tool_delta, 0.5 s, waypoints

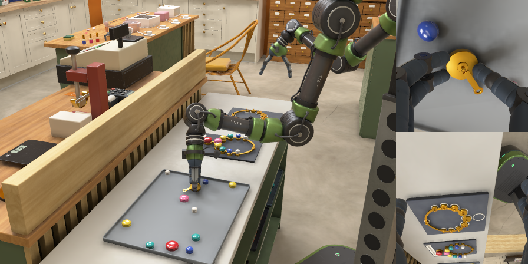R 390 616 2105, -8 97 -25, 95 0 -32, 126, tips 0 -75 146, 12 74 147, -12 74 147. L -11 762 1274, 0 100 3, -1 3 -100, 25, tips 0 21 144, 12 -22 146, -12 -21 146. Base. Camera 1608, 0 41 91, 100 0 0

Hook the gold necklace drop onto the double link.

R500501500500500500500 L500499459500500500481t500489497i500509498m500509498 B500500500
